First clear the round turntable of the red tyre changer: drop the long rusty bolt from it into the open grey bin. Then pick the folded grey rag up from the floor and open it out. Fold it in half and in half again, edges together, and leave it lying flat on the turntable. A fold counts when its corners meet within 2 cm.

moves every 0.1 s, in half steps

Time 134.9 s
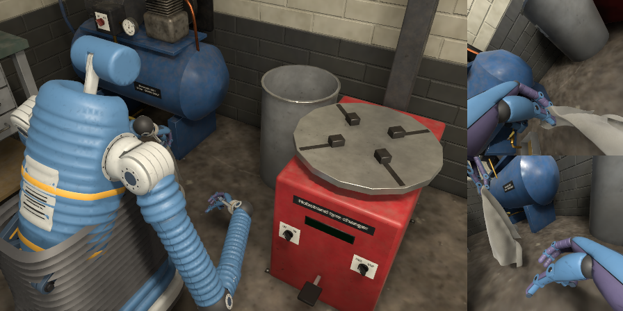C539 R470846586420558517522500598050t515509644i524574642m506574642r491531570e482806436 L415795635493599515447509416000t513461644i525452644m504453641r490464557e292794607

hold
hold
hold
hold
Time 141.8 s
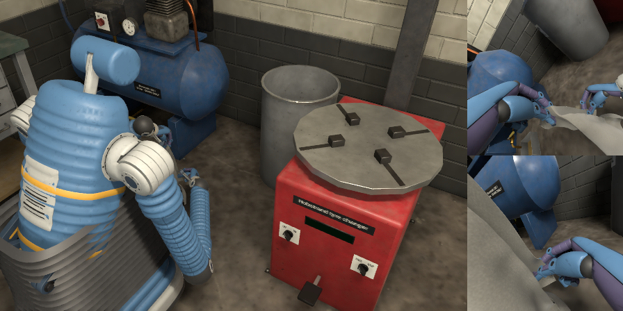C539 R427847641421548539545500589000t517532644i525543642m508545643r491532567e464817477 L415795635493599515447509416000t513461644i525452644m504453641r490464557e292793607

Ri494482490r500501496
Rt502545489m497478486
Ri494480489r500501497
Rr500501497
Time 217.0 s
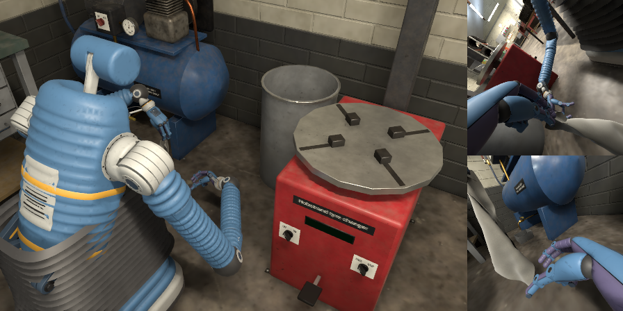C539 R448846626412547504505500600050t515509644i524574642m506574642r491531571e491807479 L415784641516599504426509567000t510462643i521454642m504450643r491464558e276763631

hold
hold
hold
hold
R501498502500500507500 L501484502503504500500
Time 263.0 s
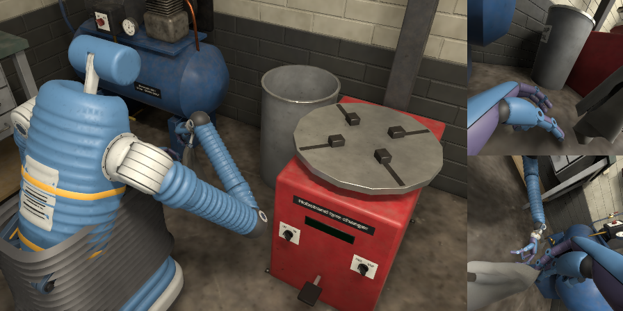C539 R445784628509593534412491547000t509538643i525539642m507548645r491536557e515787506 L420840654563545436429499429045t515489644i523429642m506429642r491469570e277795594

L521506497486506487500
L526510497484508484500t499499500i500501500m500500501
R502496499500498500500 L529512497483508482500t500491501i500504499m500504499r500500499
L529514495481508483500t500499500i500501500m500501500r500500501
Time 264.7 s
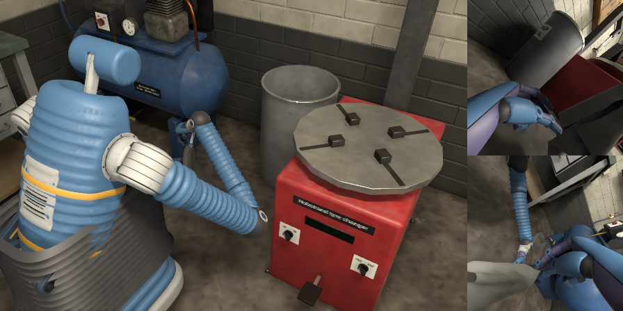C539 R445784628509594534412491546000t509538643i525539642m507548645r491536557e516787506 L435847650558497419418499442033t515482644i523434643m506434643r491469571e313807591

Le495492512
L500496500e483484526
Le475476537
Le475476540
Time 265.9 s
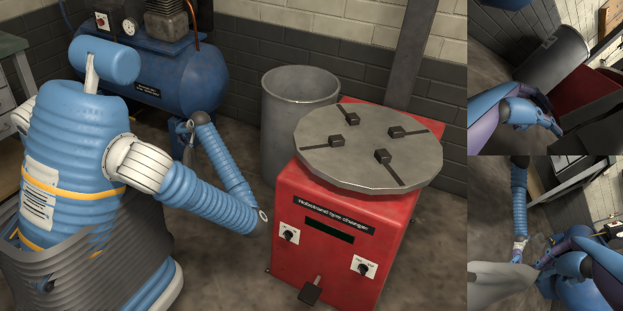C539 R445784628509594534412491546000t509538643i525539642m507548645r491536557e515787506 L437848648572493431431500428038t515485644i523433643m506432643r491469571e302806589

L503500485496474493500
L505500485496474493500e514530420
L505500485497474495500e523532415
L504502484497476495500
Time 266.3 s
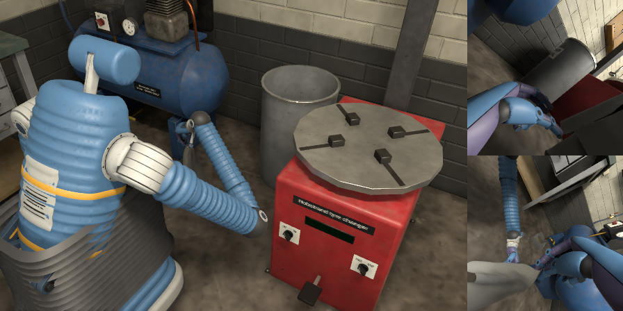C539 R445784628509594534412491546000t509538643i525539642m507548645r491536557e515787506 L438848645583488446445501416038t515485644i523433643m506432643r491469571e303812573

L504504484496474493500
L506504483496474493500
L504504484496474493500
L504500484496474493500
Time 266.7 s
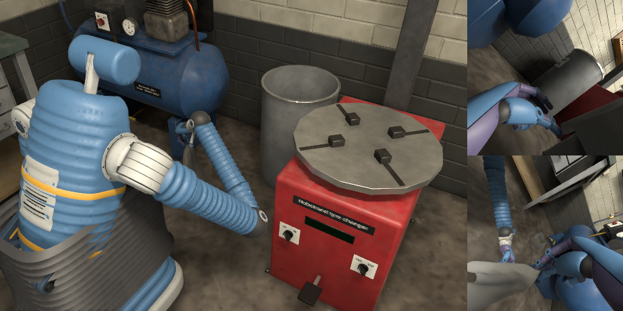C539 R445784628509594534412491546000t509538643i525539642m507548645r491536557e515787506 L439849643591483462461500408038t515485644i523433643m506432643r491469571e307816557

L510500481497474495500
L516496479498480497500
L523490480e524506465
L526490478e516502484
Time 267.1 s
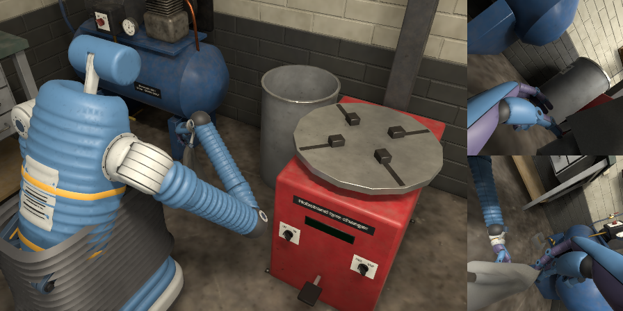C539 R445784628509594534412491546000t509538643i525539642m507548645r491536557e515787506 L442849640595480475474499403038t515485644i523433643m506432643r491469571e313819543

L532490475e516502488
L533490477e512502493
L530494480e502502503
L524494486e497500511
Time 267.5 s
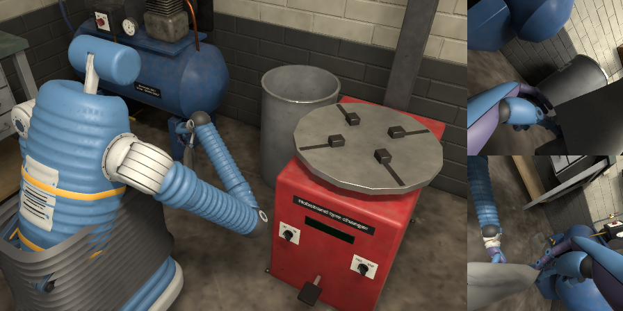C539 R445784628509594534412491546000t509538643i525539642m507548645r491536557e515787506 L448848635595480475474499403038t515485644i523433643m506432643r491469571e315819542

L517494490e495498512
L512494493e498498508
Le500500504
hold
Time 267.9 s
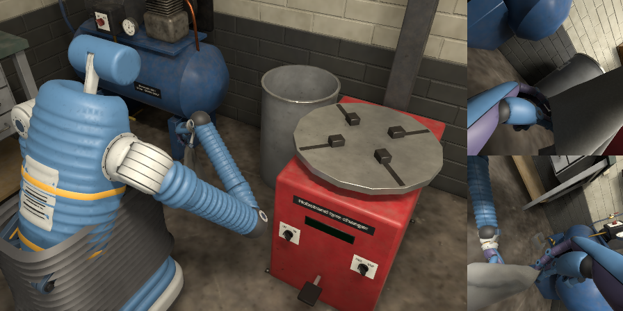C539 R445784628509594534412491546000t509538643i525539642m507548645r491536557e515787506 L451848633595480475474499403038t515485644i523433643m506432643r491469571e315819543

hold
hold
hold
hold
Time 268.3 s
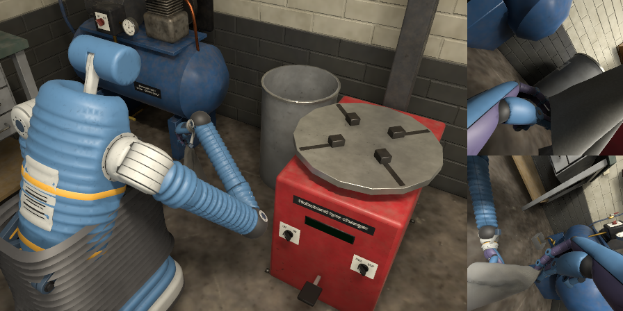C539 R445784628509594534412491546000t509538643i525539642m507548645r491536557e515787506 L451847633595480475474500403038t515485644i523433643m506432643r491469571e315819543

hold
hold
hold
hold
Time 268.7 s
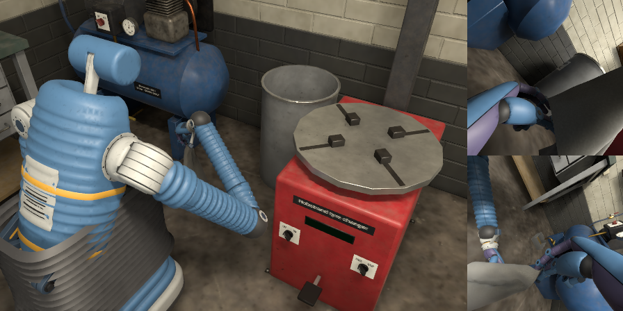C539 R445784628509594534412491546000t509538643i525539642m507548645r491536557e515787506 L451848633595480475474500403038t515485644i523433643m506432643r491469571e315819543

hold
hold
hold
hold
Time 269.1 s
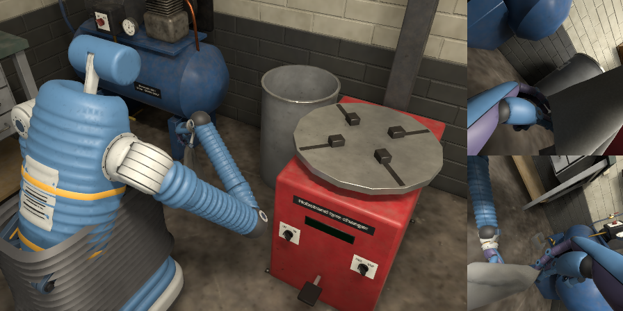C539 R445784628509594534412491546000t509538643i525539642m507548645r491536557e515787506 L451848633595480475474500403038t515485644i523433643m506432643r491469571e315819543

hold
hold
hold
hold
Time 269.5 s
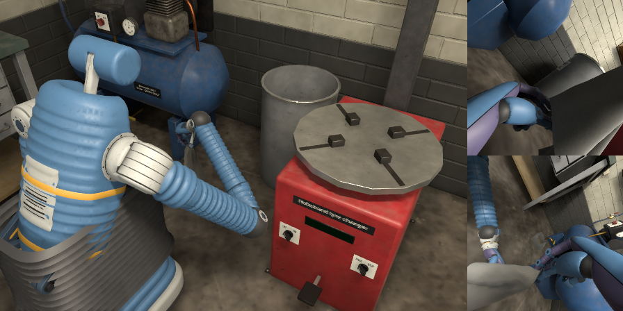C539 R445784628509594534412491546000t509538643i525539642m507548645r491536557e515787506 L451848633595480475474500403038t515485644i523433643m506432643r491469571e315819543

hold
hold
hold
hold
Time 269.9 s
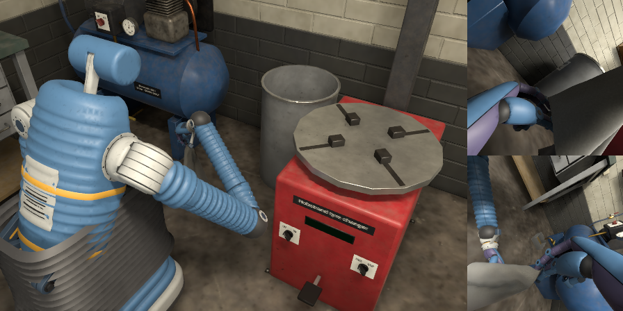C539 R445784628509594534412491546000t509538643i525539642m507548645r491536557e515787506 L451848633595480475474500403038t515485644i523433643m506432643r491469571e315819543

hold
hold
hold
hold
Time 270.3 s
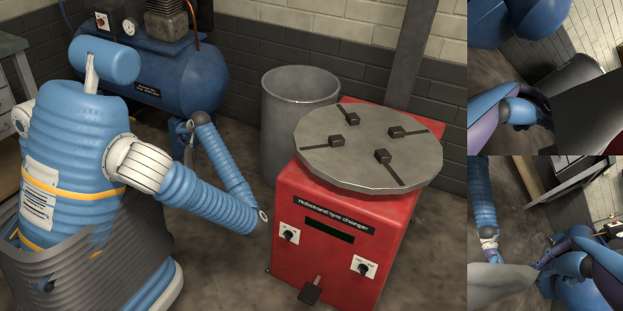C539 R445784628509594534412491546000t509538643i525539642m507548645r491536557e515787506 L451848633595480475474500403038t515485644i523433643m506432643r491469571e315819543

hold
hold
hold
hold
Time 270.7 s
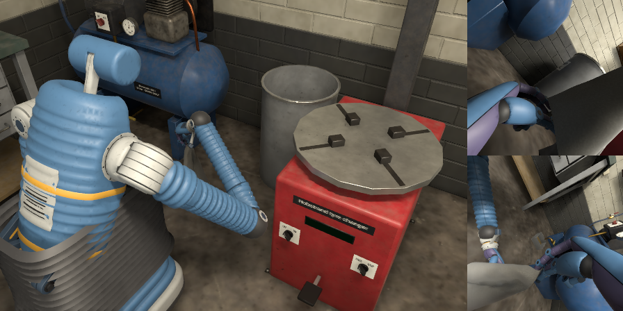C539 R445784628509594534412491546000t509538643i525539642m507548645r491536557e515787506 L451848633595480475474500403038t515485644i523433643m506432643r491469571e315819543

hold
hold
hold
hold
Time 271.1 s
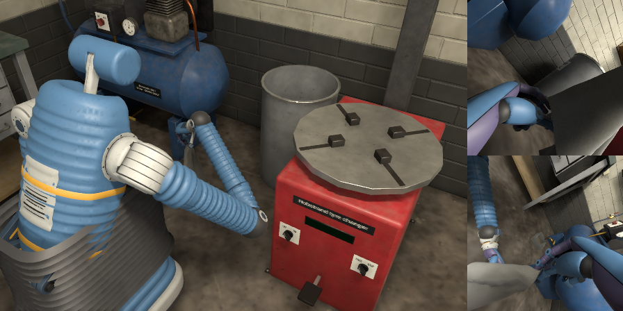C539 R445784628509594534412491546000t509538643i525539642m507548645r491536557e515787506 L451848633595480475474500403038t515485644i523433643m506432643r491469571e315819543

hold
hold
hold
hold
L503496498e499500505
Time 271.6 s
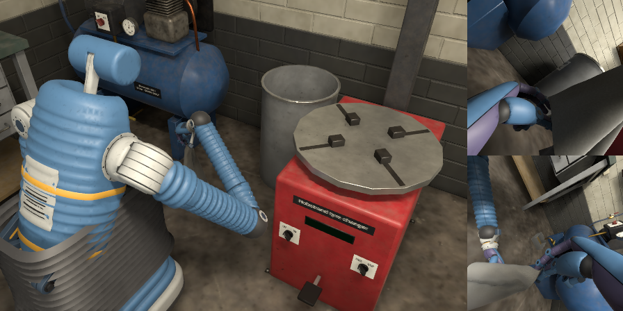C539 R445784628509594534412491546000t509538643i525539642m507548645r491536557e515787506 L451848633595480475474499403038t515485644i523433643m506432643r491469571e315819543

L510494497e499500510
L512494497e498500513
L511494498e498500513
Le500500507
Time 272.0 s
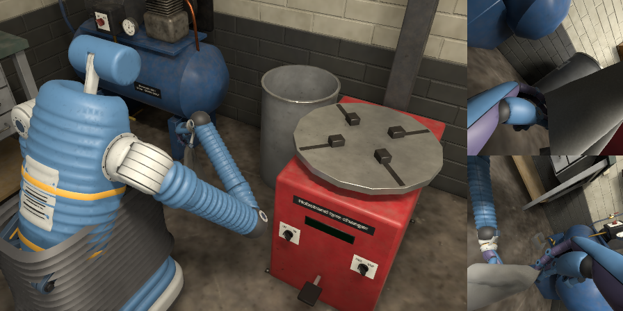C539 R445784628509594534412491546000t509538643i525539642m507548645r491536557e515787506 L453847633595480475474499403038t515485644i523433643m506432643r491469571e314819545

hold
hold
hold
hold
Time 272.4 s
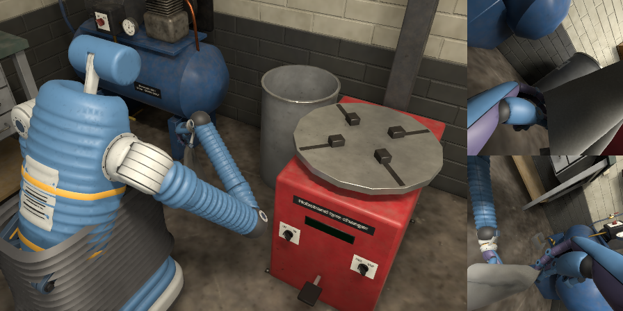C539 R445784628509594534412491546000t509538643i525539642m507548645r491536557e515787506 L453847633595480475474499403038t515485644i523433643m506432643r491469571e314819546

hold
L501496497t500498500i500503500m500503500
L500496496t500495500i500506500m500506500
L499498494
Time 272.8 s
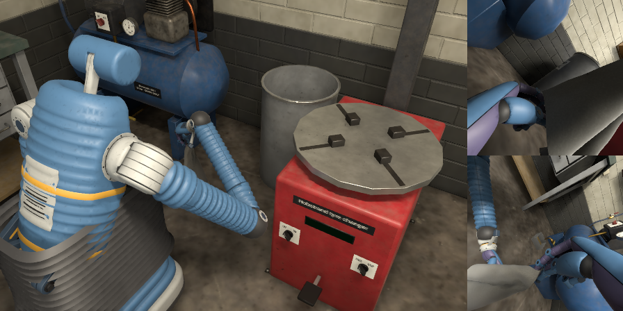C539 R445784628509594534412491546000t509538643i525539642m507548645r491536557e515787506 L453847632595480475474500403031t515482644i523437643m506436643r491469571e314819545

L498498492t500495500i500506499m500506499
L498498492t500495500i500506500m500506500e494500501
L499498494t500495500i500506500m500506500e491498505
L499498494t500495500i500505500m500505500e493498504
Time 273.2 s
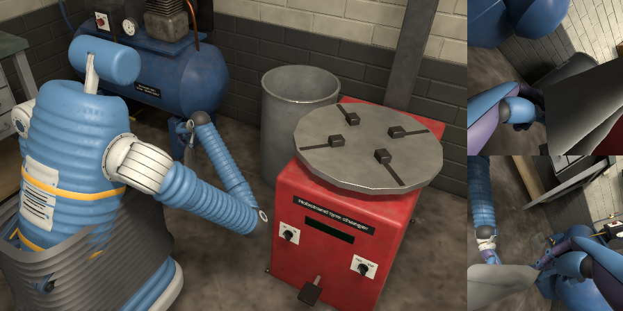C539 R445784628509594534412491546000t509538643i525539642m507548645r491536557e515787506 L453847631595480475474500403018t515476644i524444643m506443642r491469571e313818545

Lt500495500i500506500m500506500e497500499
L498498497t500495500i500506500m500505500
Lt500496500i500505500m500505500
Lt500496500i500506500m500506500
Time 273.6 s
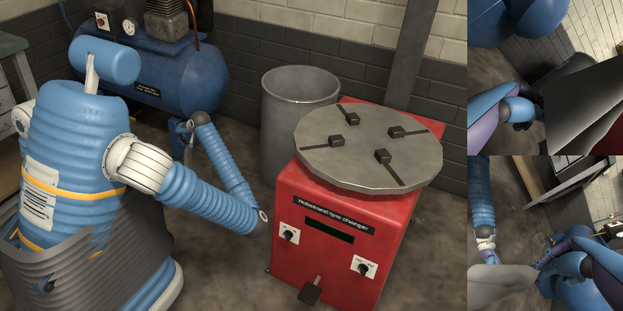C539 R445784628509594534412491546000t509538643i525539642m507548645r491536557e515787506 L453847630595480475474499403006t515471644i524450643m506450642r491469571e312819545

Lt500496500i500506500m500506500
Lt500497499i500506499m500506499
Lt500497499i500506499m500506499
hold
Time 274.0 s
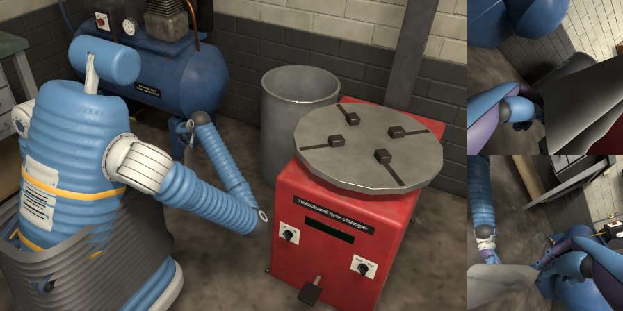C539 R445784628509594534412491546000t509538643i525539642m507548645r491536557e515787506 L453847630595480475474499403000t514470644i525455643m506455643r491469571e312818545

Lt501493500i498505498m500504498r500500499
Lt502475497i495511494m499511493r500499497
Lt504459492i493517490m498517489r500500496
Lt505454489i493520488m498519487r500500496
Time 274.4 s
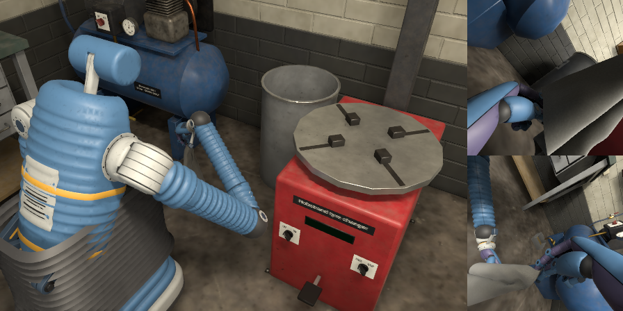C539 R445784628509594534412491546000t509538643i525539642m507548645r491536557e515787506 L453847630595480475474499403000t514467644i525457642m507456642r491468567e312818545

Lt505455490m497519488r500499496
Lt505456489i491519489m498520488r500499496
Lt506456489i492520489r500499496
Lr500499497
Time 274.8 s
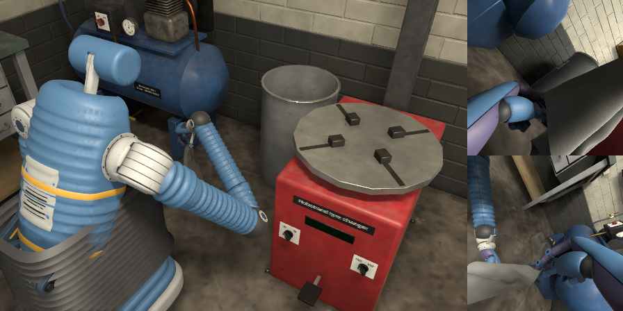C539 R445784628509594534412491546000t509538643i525539642m507548645r491536557e515787506 L453847630595480475474499403000t513466644i525457642m506456641r491467562e312818545

Lr500499497
Lr500499497
Lr500499497
Lr500499498
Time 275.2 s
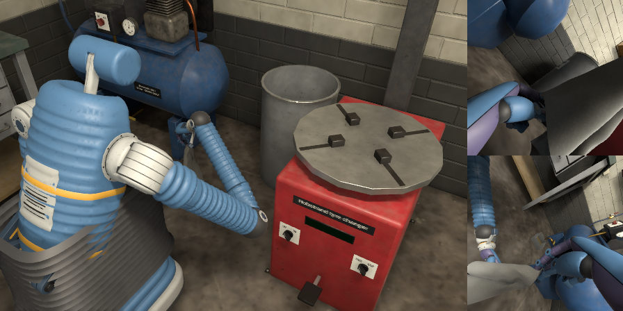C539 R445784628509594534412491546000t509538643i525539642m507548645r491536557e515787506 L453847630595480475474499403000t513466643i525457642m506457641r491466559e312818545

Lr500498498
hold
hold
hold
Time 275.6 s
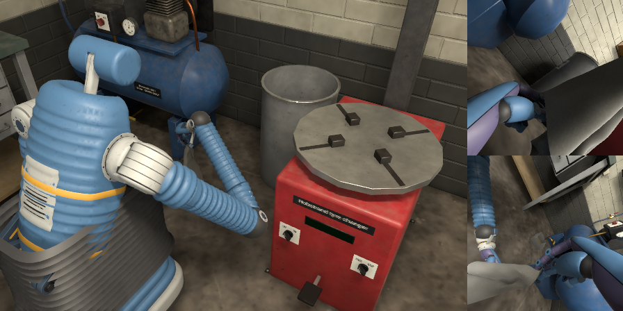C539 R445784628509594534412491546000t509538643i525539642m507548645r491536557e515787506 L453847630595480475474499403000t513466643i525457642m506457641r491464557e312818545

hold
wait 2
R501498497500504500500 L497494506500506500500
R502500496500510500500 L490492515502512503500e479492544
R507500496500516500500 L483490523505520504500e471488565
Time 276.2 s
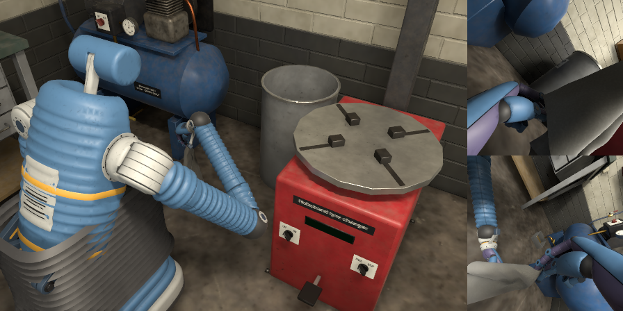C539 R445784628510594534413491549000t509538643i525539642m507548645r491536557e515788505 L452847632594481471470500405000t513466643i525458642m506457641r491464557e310818549

R509500495500518500500 L479490528504526507500e469486578
R510502494500520500500 L479488531505530509500e470482584
R510502494500522500500 L480484533505530509500e475480581
R512500493500522500500 L480484533505530509500m498520488e483478579
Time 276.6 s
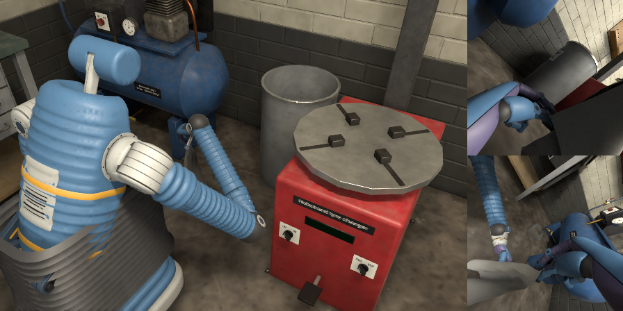C539 R448785627514594532421491561000t509538643i525539642m507548645r491536557e513790503 L448845637587486452452501412000t513466643i525458642m506457642r491464557e305814565

R512502493501520497500 L479490531505528509500e483476582
R511500496501520497500 L480486533505528509500t506456489
R510500494500520500500 L480486533505530509500
R512500493500522500500 L480486533505530509500
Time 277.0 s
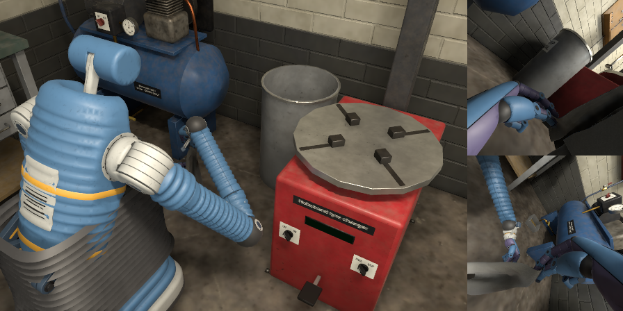C539 R450786626519594529431491572000t510539643i525539642m507548645r491536557e510793500 L443844643576493435435500424000t513465643i525457642m507457642r491464557e302809583

R512502493502522499500 L479484528506528510500
R510504494502522499500 L481482523511520515500t505456489m497521487
R511504496501520497500 L482478517517512518500
R511504496499520498500 L481476511521508520500
